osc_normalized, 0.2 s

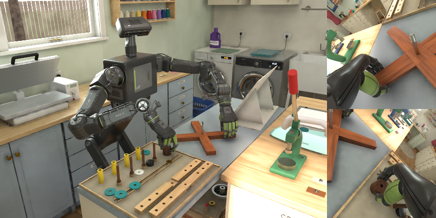R 455 -287 37, 0 0 -100, 99 13 0, 32, tips 16 21 124, 25 69 126, 7 68 125, -10 42 56, -22 41 51. L 595 26 20, 0 0 -100, -66 75 0, 39, tips 15 -19 124, 21 -72 125, 4 -74 124, -12 -73 122, -28 -70 109. Base. Camera 1088 -1209 663, -54 76 -36, 82 57 -2

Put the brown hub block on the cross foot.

[0.000, 0.000, 0.000, 0.000, 0.000, 0.000, 0.64, 0.000, 0.000, 0.000, 0.000, 0.000, 0.000, 0.000, 0.000, 0.000, -0.006, 0.005, -0.003, 0.000, 0.000, 0.000, 0.000, 0.000, 0.000, 0.000, 0.000, 0.000, 0.50, 0.000, 0.000, 0.000, 0.000, 0.000, 0.000, 0.000, 0.000, 0.000, 0.000, 0.000, 0.000, 0.000, 0.000, 0.000, 0.000, 0.000, 0.000]
